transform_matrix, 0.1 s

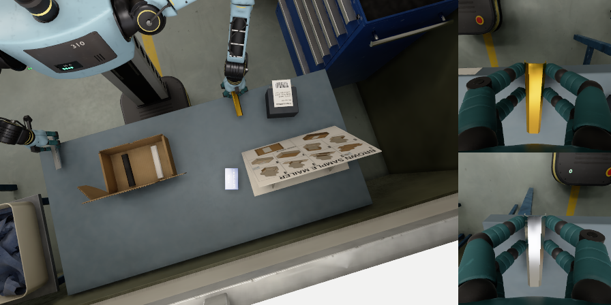R 226 -338 32, 0 0 -100, -3 100 0, 22, tips 18 -18 131, 19 20 131, -19 19 131, -19 -19 131. L 220 455 30, 1 0 -100, 3 100 0, 21, tips 18 19 130, 19 -18 131, -19 -19 131, -19 19 131. Base. Camera 601 321 1110, -12 4 -99, 28 96 0
right matrix: -1.000 -0.030 0.002 0.226 -0.030 1.000 -0.004 -0.338 -0.002 -0.004 -1.000 0.032; gripper: 0.022; thumb: 0.018 -0.018 0.131; index: 0.019 0.020 0.131; middle: -0.019 0.019 0.131; ring: -0.019 -0.019 0.131
left matrix: -0.999 0.035 0.005 0.220 0.035 0.999 0.003 0.455 -0.005 0.003 -1.000 0.030; gripper: 0.021; thumb: 0.018 0.019 0.130; index: 0.019 -0.018 0.131; middle: -0.019 -0.019 0.131; ring: -0.019 0.019 0.131
base: 0.000 0.000 0.000

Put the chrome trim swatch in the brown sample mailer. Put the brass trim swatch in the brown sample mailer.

right matrix: -1.000 -0.030 0.005 0.261 -0.030 1.000 -0.003 -0.329 -0.005 -0.003 -1.000 0.035; gripper: 0.007; thumb: 0.018 -0.014 0.130; index: 0.019 0.012 0.129; middle: -0.019 0.013 0.128; ring: -0.019 -0.012 0.129
left matrix: -0.999 0.035 0.008 0.249 0.035 0.999 0.001 0.420 -0.008 0.002 -1.000 0.035; gripper: 0.007; thumb: 0.018 0.015 0.129; index: 0.019 -0.011 0.129; middle: -0.019 -0.013 0.129; ring: -0.019 0.013 0.129
